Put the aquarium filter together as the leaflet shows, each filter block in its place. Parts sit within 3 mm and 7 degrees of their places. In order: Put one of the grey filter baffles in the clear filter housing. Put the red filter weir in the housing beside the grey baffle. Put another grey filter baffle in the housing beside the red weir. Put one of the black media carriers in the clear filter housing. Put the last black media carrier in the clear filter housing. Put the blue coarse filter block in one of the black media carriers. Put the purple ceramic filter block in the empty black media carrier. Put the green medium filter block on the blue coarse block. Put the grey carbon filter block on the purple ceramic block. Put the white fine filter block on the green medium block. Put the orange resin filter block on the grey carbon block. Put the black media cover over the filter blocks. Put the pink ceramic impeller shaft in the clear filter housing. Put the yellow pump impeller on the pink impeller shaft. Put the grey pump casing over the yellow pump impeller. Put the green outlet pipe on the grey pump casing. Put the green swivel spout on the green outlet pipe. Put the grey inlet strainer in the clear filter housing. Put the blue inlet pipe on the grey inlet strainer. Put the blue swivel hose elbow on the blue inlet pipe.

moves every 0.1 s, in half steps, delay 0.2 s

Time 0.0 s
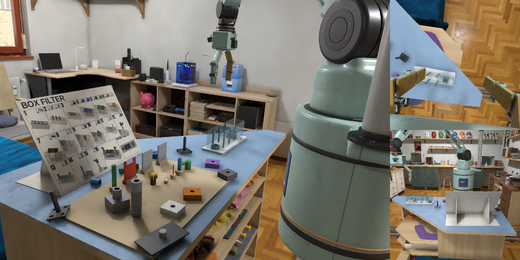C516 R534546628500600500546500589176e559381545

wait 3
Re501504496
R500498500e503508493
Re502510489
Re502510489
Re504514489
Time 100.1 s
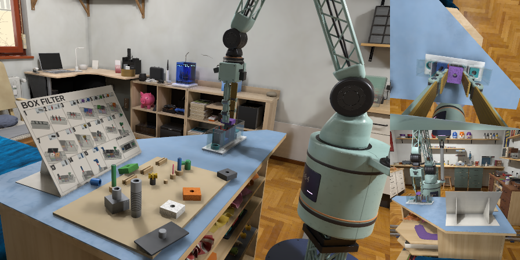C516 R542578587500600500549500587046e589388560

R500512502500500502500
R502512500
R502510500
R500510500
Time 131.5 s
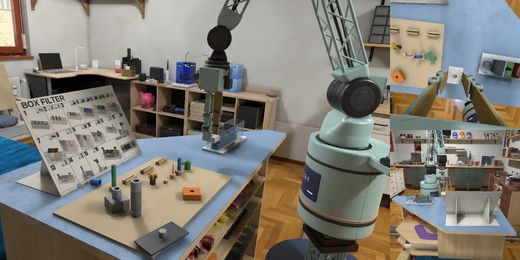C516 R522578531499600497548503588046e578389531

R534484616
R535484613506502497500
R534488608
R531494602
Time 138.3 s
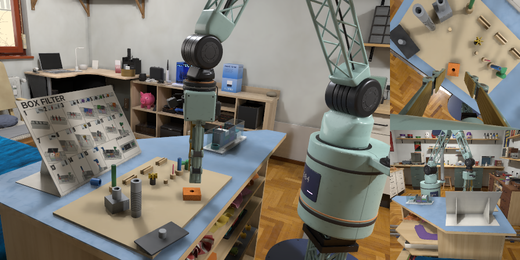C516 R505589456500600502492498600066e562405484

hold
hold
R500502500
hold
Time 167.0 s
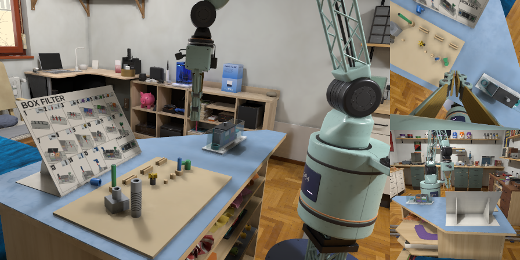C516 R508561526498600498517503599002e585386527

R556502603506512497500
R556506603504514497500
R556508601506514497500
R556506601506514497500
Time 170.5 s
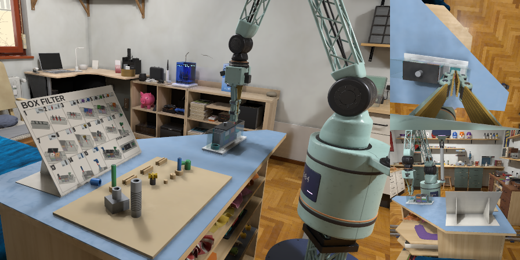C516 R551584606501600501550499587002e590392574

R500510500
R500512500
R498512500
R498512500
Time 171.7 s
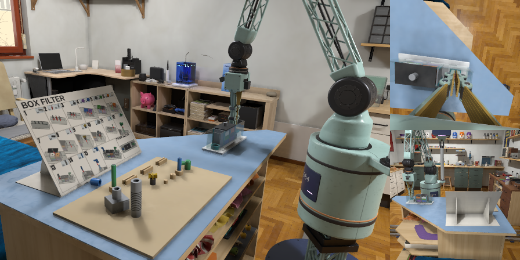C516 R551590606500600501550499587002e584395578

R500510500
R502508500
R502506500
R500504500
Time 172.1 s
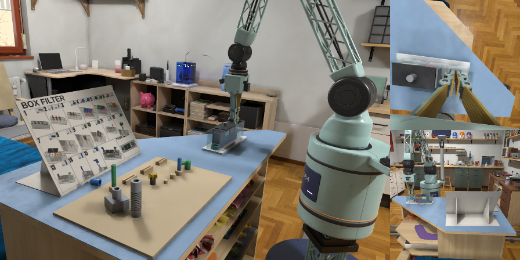C516 R551592606500600501550499587002e582397580

R500504500
hold
hold
R500500500500500500518
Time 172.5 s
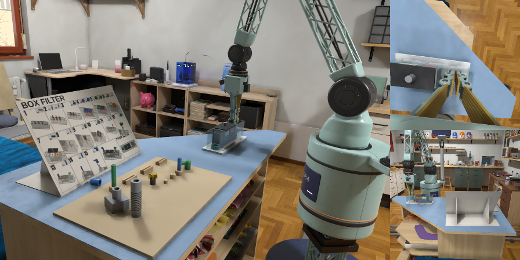C516 R551593606501600501550499587002e582397580

hold
hold
hold
hold
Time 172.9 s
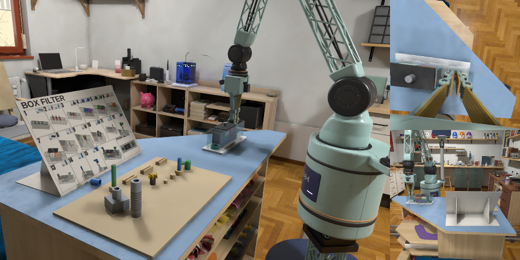C516 R551593606501600501550499587019e582397580

hold
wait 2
R500484500
R500466500
R502446500
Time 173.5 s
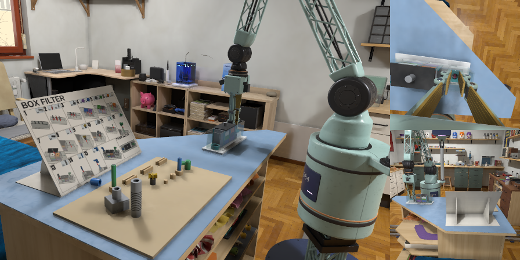C516 R551592606501600501550499587024e582397579

R499438496
R489438486
R478448468500502500500
R460466440500506500500
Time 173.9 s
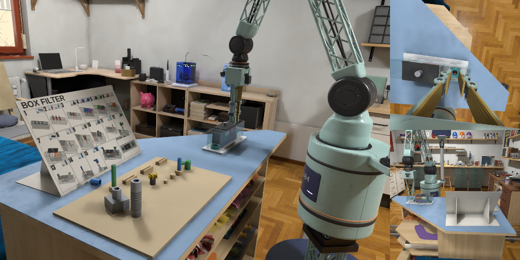C516 R551580605500600501550499587024e592390571

R448478416498508500500
R439490404498506500500
R438496400496506501500
R436498398496508501500
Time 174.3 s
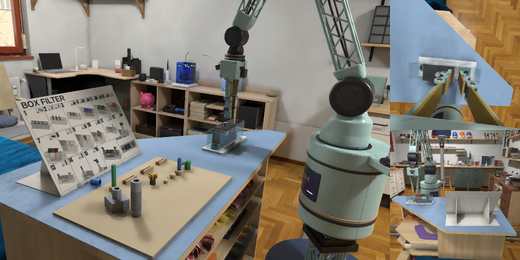C516 R541574590501600503554497584024e591387559

R437500400494508501500
R437498400494508503500
R438500400494508503500
R438498400494508503500
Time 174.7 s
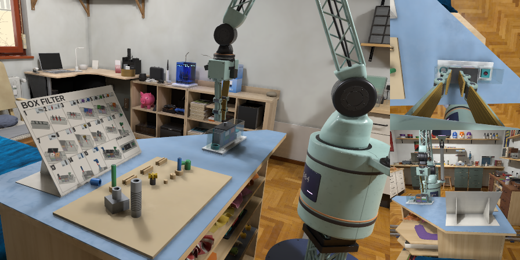C516 R528574570501600503558496581024e584388548

R437500400494508503500
R437500400493508503500
R436500398493508503500
R437500400494508503500
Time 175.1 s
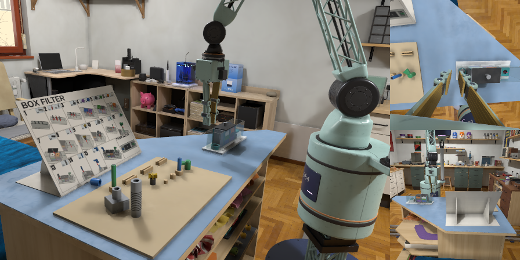C516 R516573550501600503563497578024e578390537

R436498398494508503500
R437500400494508501500
R438500400494508501500
R437500400494508503500
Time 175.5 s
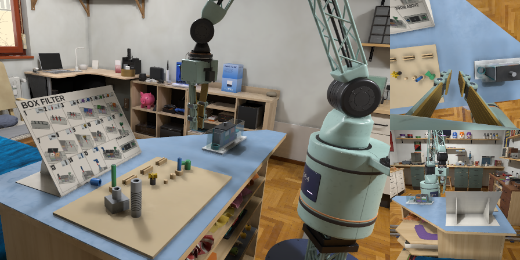C516 R503573529501600503567497574024e571393527

R437500400494508503500
R437500400494508503500
R437500400494508503500
R436500398494508503500
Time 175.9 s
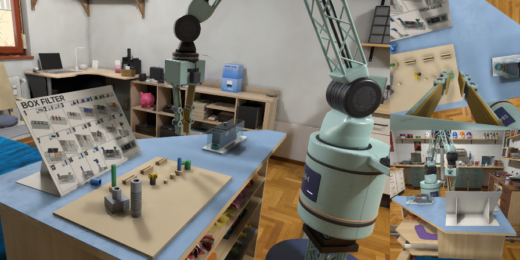C516 R490572509501600503572497570024e564397517

R437500400494508503500
R440506406496506503500
R445510415496506503500
R456514429
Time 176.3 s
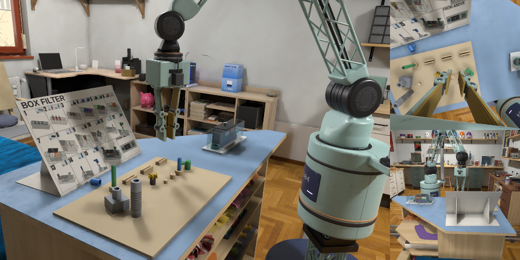C516 R478572489501600502575498566024e557403506

R465518445494504503500
R477520466
R489520484496502503500
R495514495
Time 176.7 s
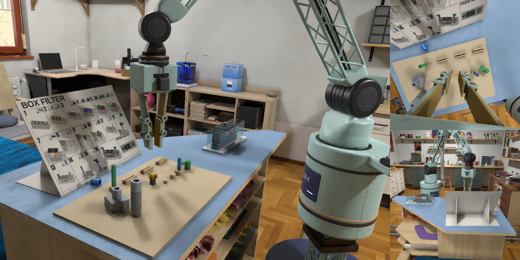C516 R470576477501600501577499564024e551408500

hold
hold
hold
hold
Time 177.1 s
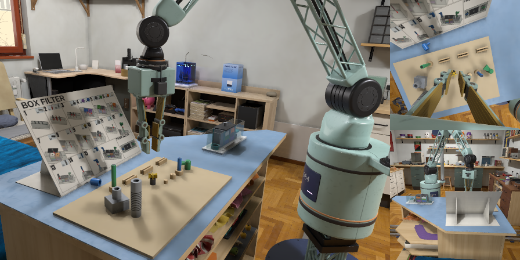C516 R470577477500600501577500563024e550409499

R504504497502486500525
R507510493506470499500
R512518488510454498500
R514522485512442500500
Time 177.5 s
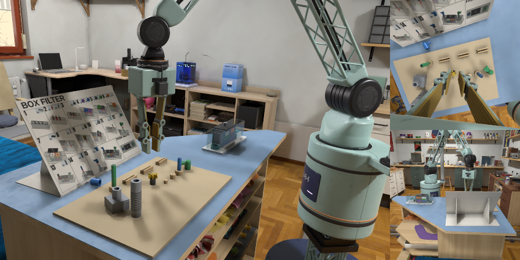C516 R471578476500600502571499571033e550409498

R512522488513436502500
R510524488513434504500
R506524491513436506500
R507526493511436506500
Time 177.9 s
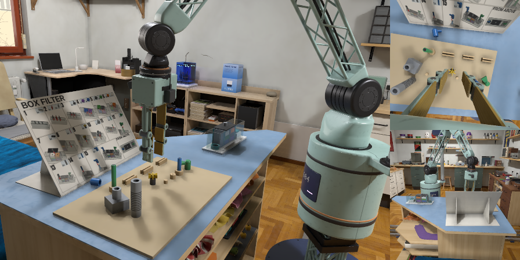C516 R473582473497599510534492594049e550411492

R505526495510440508500
R504528497508446509500
R502530498505464505500
R500534498503484504500
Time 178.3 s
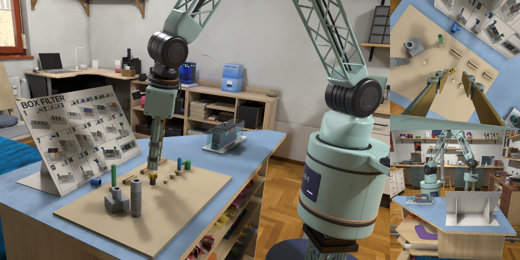C516 R474588472487598513492486599049e551411488

R498540500
R500540500500500500500
R500534500500500500500
R500524500
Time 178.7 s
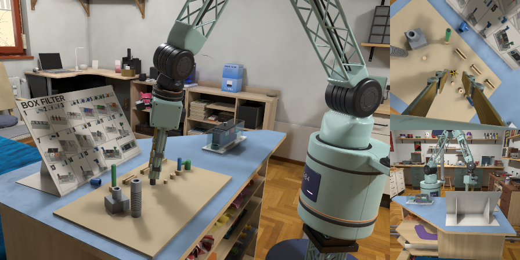C516 R474597472485598513485484598049e547415486

hold
hold
R500500500
hold
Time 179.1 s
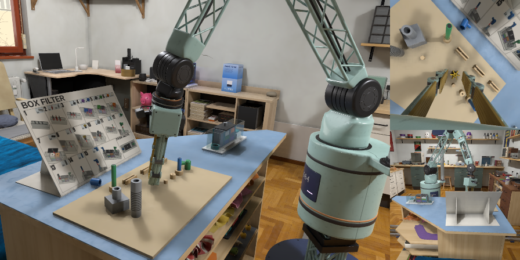C516 R474599472485598514485484598049e546417485

hold
hold
R502486498
R504472497
R505456495
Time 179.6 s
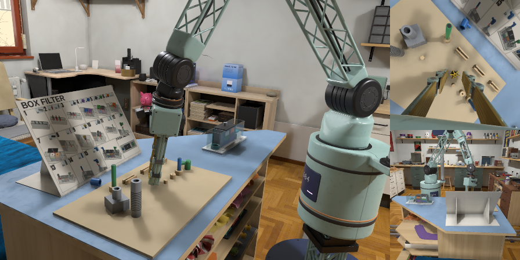C516 R474599472485598514485484598049e546416485

R504452497497500496500
R502454500495500493500
R496464503492500487500
R489484506489500486500
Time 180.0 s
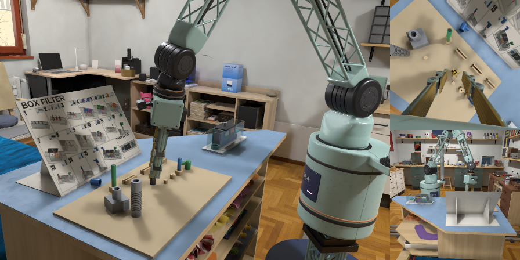C516 R475590471485598512485485598049e552411488

R483506507490500488500
R487528508487500486500
R492538501485500486500
R496542503490502490500
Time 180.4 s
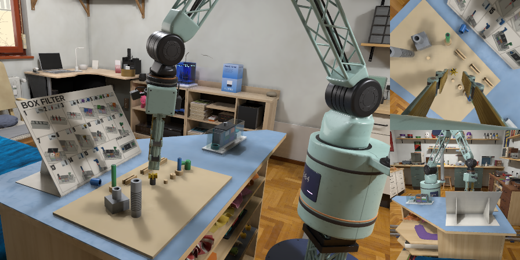C516 R473588473494600506484493598049e547413493

R500538500495502495500
R500528500498500498500
R500520502
hold
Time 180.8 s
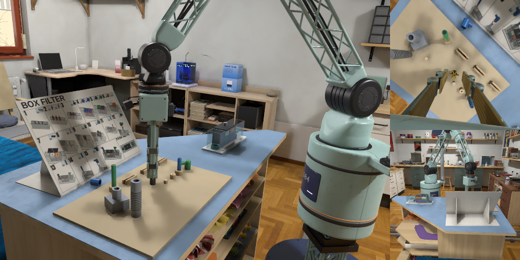C516 R472596473500600500484500599049e540418494

R502504500
R500500500
hold
hold
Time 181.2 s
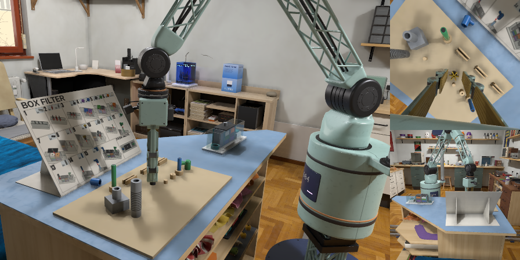C516 R472598473500600500484500599049e540419494

hold
R500500500500500500470
hold
hold
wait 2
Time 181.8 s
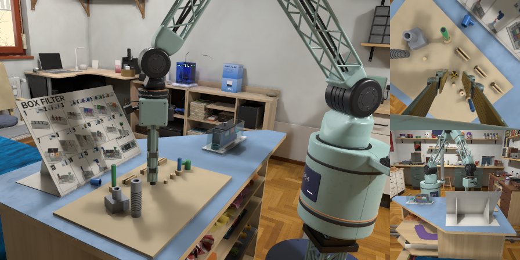C516 R472598473500600500484500599039e540419494

hold
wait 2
R500482500
R503462504
R515440524500504500500
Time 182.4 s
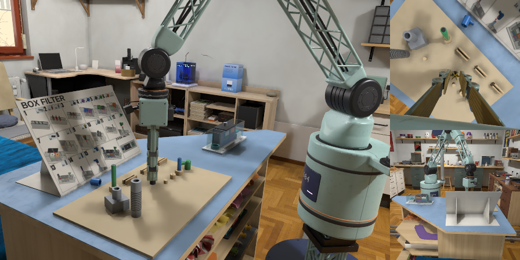C516 R472598473500600500484500599031e540418494

R527434548500510500500
R542438572500512500500
R551450586500512498500
R557466597501514496500
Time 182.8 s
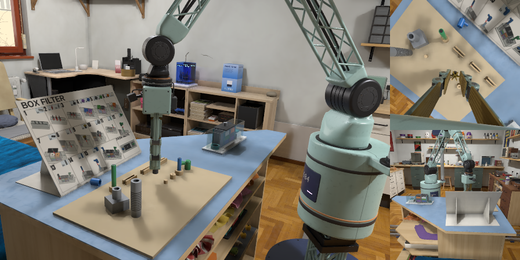C516 R476586479499600499488500599031e550408501

R560472601503514495500
R560480603503514495500
R560482603503514495500
R560486603503514495500
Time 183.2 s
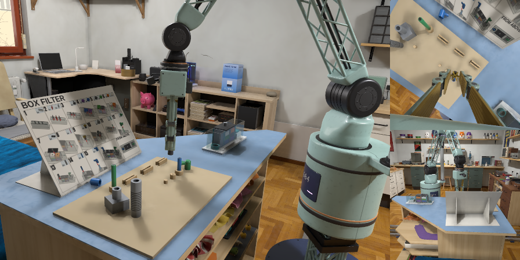C516 R487579499499600498498502600031e561399514

R562488602504514497500
R562488602506514497500
R560488603506516497500
R560486603505516495500
